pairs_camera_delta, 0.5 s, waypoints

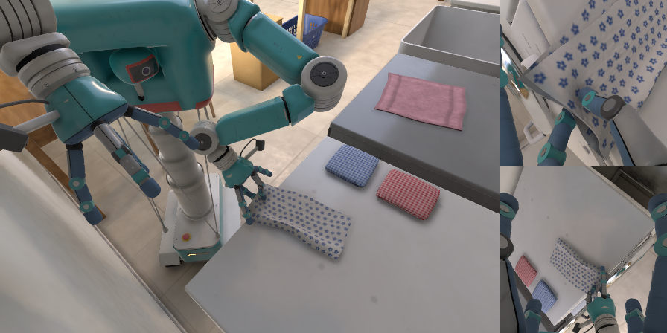R -132 13 323, 52 78 35, -43 -11 89, 126, tips 0 -73 123, 73 0 123, 0 73 124, -73 0 123. L 28 78 669, 63 69 36, 70 -30 -65, 0, tips 0 3 125, 83 0 118, 0 -11 127, -83 0 118. Camera 572, -6 -65 -76

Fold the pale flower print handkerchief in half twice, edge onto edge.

R: position x=+0 y=+0 z=+0 thumb thumb_x=+0 thumb_y=+0 thumb_z=+0 index index_x=+0 index_y=+0 index_z=+0 middle middle_x=+0 middle_y=+0 middle_z=+0 ring ring_x=+0 ring_y=+0 ring_z=+0 | L: position x=+20 y=-24 z=-48 rotation rx=+8.1 ry=-8.5 rz=+10.3 grip=-1 thumb thumb_x=+0 thumb_y=-30 thumb_z=-24 index index_x=-7 index_y=+0 index_z=+4 middle middle_x=+0 middle_y=+42 middle_z=-40 ring ring_x=+7 ring_y=+0 ring_z=+3
